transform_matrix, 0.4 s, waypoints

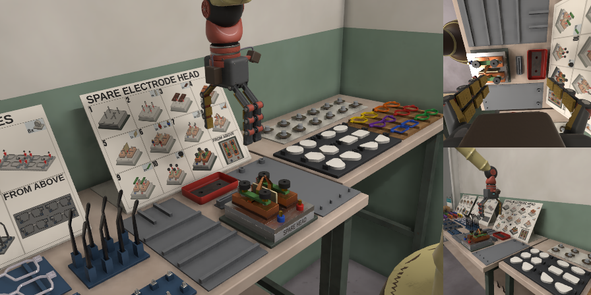R 678 139 995, 0 -1 -100, 91 42 0, 132. Base. Camera -192 401 1342, 89 -25 -38, -29 -96 -5
matrix: -0.418 0.909 -0.003 0.678 0.909 0.418 -0.005 0.139 -0.003 -0.005 -1.000 0.995; gripper: 0.132
base: 0.000 0.000 0.000

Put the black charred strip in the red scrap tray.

done
